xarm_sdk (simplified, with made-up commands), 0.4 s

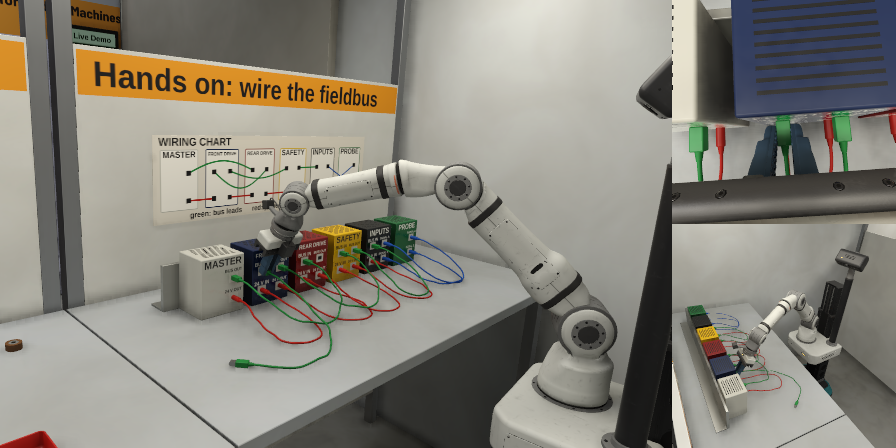R 764 254 101, 45 -5 -89, -9 -100 1, 14. Base. Camera -143 1169 510, 59 -78 -21, -79 -61 6
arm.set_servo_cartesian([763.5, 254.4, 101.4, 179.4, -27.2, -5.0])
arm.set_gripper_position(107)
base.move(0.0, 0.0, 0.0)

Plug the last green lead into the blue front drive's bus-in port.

arm.set_servo_cartesian([764.9, 253.8, 101.2, 179.8, -27.9, -4.7])
arm.set_gripper_position(230)
base.move(-0.1, 0.0, 0.0)
